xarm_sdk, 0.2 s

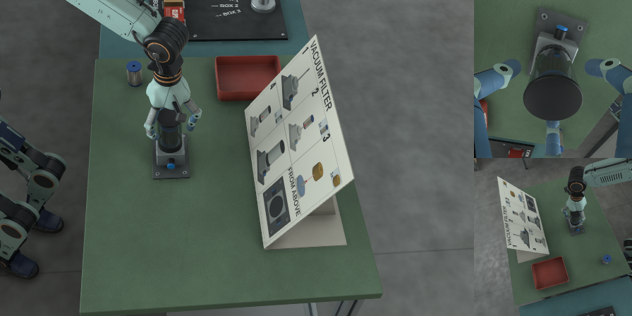R 581 -36 128, 0 1 -100, -99 -14 0, 80, tips 0 -48 147, 42 24 146, -42 24 146. Camera 925 -907 1201, -12 60 -79, 96 28 6
arm.set_servo_cartesian([581.4, -36.3, 128.2, -180.0, 0.6, -82.1])
arm.set_gripper_position(478)
arm.move_thumb(0.0, -48.1, 146.7)
arm.move_index(41.7, 23.6, 146.2)
arm.move_middle(-41.7, 23.7, 146.2)

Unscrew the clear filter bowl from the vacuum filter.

arm.set_servo_cartesian([581.5, -36.3, 128.5, -179.9, 0.6, -82.0])
arm.set_gripper_position(442)
arm.move_thumb(0.0, -43.1, 146.7)
arm.move_index(37.7, 21.6, 146.2)
arm.move_middle(-37.7, 21.6, 146.2)
